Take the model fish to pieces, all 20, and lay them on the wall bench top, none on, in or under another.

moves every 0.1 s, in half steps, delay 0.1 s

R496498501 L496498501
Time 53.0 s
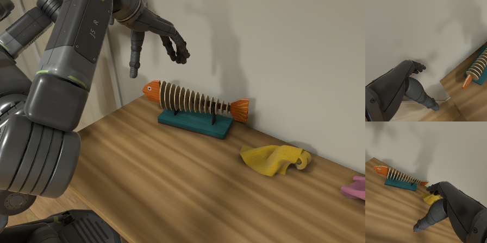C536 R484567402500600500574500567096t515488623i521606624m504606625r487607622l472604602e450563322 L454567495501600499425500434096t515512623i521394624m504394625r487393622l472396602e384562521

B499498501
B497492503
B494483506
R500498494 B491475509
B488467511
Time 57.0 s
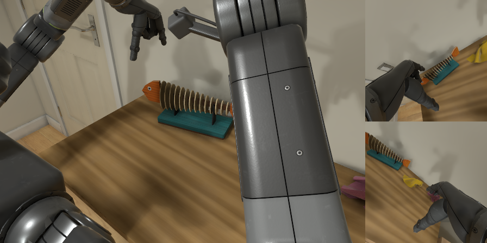C536 R530567342500600500557500582096t515488623i521606624m504606625r487607622l472604602e515563256 L479567425501600500442500418071t515512623i515396624m506457577r490460570l479462562e405562435

Ri499500500m500496500 Lr500500498
Ri497500500m500476497r500484501l500495502 Lr500500498
Ri496500500m501449480r500456492l502471507 Lr500500499
Ri495500500m502444456r502437465l506442492 Ll500499499
Rm502464456r503451448l507441464
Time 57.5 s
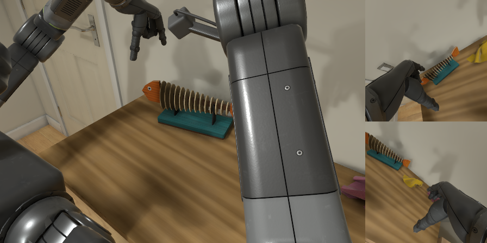C536 R530567342500600500557500582078t515488623i517605624m505557606r488562613l473574609e515563256 L479567425501600500442500418071t515512623i515396624m506456575r490460567l479461560e405562435

Rm501487472r502477456l505465455
Rm501497491r501496479l501491465
Rm500499495r500500495l500500488
Rr500500498l501500498
Rr500500498l501500498
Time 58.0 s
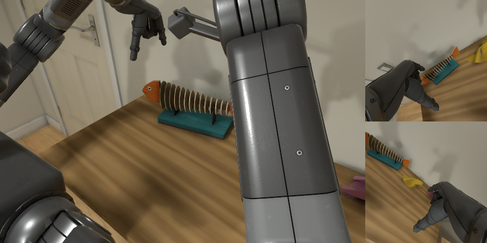C536 R530567342500600500557500582072t515488623i515605624m506543575r490540570l479538563e515563256 L479567425501600500442500418071t515512623i515396624m506456575r490460566l479461560e405562435

R499498498r500500498
R503500497503502501500r500500498
R506502494503504503500 L497498499
R511506490504504505500l500501499e501518491
R517508488506506506500r500501499e503522489
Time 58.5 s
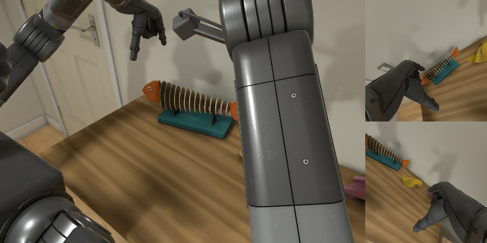C536 R532568341498600501558500581072t515488623i515605624m506544575r490539567l479539560e515565255 L479567425501600499442500418071t515512623i515396624m506456575r490460566l479461560e405562435

R521512487509506508500e504530488
R523516488509508508500e510538491
R528522489509508510500e513544494
R529524492510508511500e513546496
R528528497511506513500e516552499
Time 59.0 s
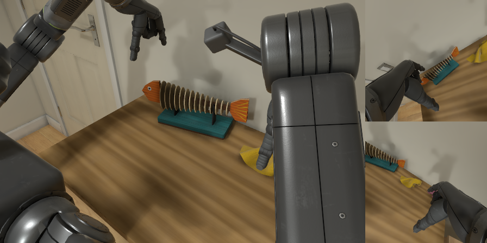C536 R538573338490599511564498577072t515488623i515605624m506544575r490540566l479539560e518575253 L479567425501600500442500418071t515512623i515396624m506456575r490460566l479461560e405562435

R527532504509504514500e519550506
R525534511509502514500e524552515
R521536520508502512500e525554519
R517536532508500512500e528546527
R512534542506496511500e533540535
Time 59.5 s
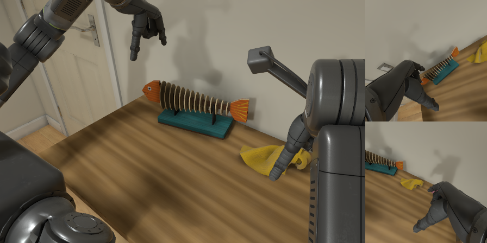C536 R545583342478596519565500576072t515488623i515605624m506544575r490540566l479539560e524588257 L479567425501600499442500418071t515512623i515396624m506456575r490460566l479461560e405562435

R505530553503494509500e533538544
R499526559502492506500e532528551 Le501498497
R494520565501492504500e533522556
R487512570498490501500e529506556 Le503500497
R481508571497490497500e526494554
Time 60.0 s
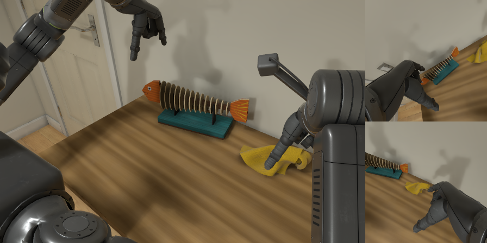C536 R545589358471594518560503580072t515488623i515605624m506544575r490540566l479539560e532595271 L479567425501600499442500418071t515512623i515396624m506456575r490460566l479461560e405562435

R477500571496490493500e523482558
R476498569495490491500e521482556
R475492563494490487500e516472556
R475490559491492486500e513466553
R473486553491494484500e509458546
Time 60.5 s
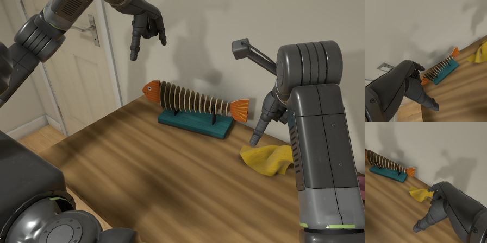C536 R541589374477597511553503585072t515488623i515605624m506544575r490540566l479539560e537591283 L479567425501600500442500418071t515512623i515396624m506456575r490460566l479461560e405562435

R477486545492496484500e505458540
R481482538494496483500e501460534 Le502500499
R483482533494498483500e497460530 Le502502499
R485484526494500483500e496462527
R488486521493500485500e496470520
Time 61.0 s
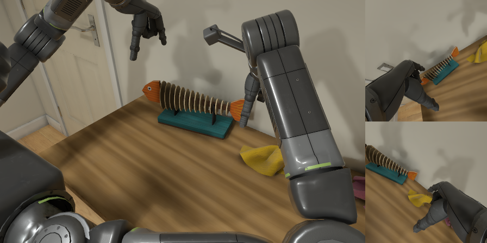C536 R537586385492600503551502586072t515488623i515605624m506544575r490540566l479539560e538578294 L479567425501600499442500418071t515512623i515396624m506456575r490460566l479461560e406562435

R490484516496500487500e495470516
R493490511497500491500e494476508
R494490506497500492500
R495494504
hold
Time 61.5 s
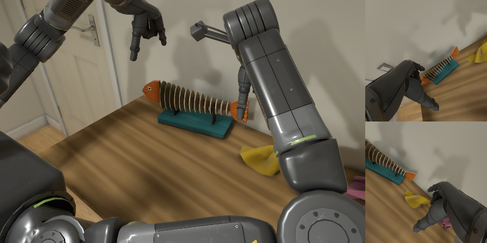C536 R536584387500600499551501586072t515488623i515605624m506544575r490540566l479539560e537573297 L479567425501600500442500418071t515512623i515396624m506456575r490460566l479461560e406562435

hold
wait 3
R496494499
hold
hold
hold
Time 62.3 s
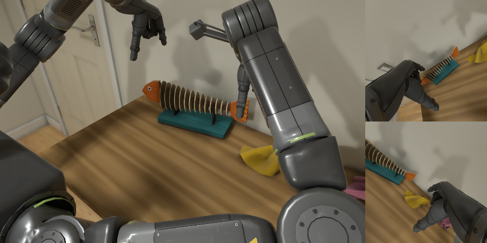C536 R535584387500600500551501586072t515488623i515605624m506544575r490540566l479539560e537573297 L479567425501600499442500418071t515512623i515396624m506456575r490460566l479461560e405562435

R496498499
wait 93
R499502522t500503501i500492502 L492512528500496500500t500497501i500503501e480494509
R501510546t500508502i500486502 L488526559500492500500t500492501i500508501e454492519
R502516571t500511501i500484501 L481538584500490500500t500489501i500512501e437492525
R504520583499498498500t500512501i500488500 L480546593499490498500t500488501i500510500e438492523
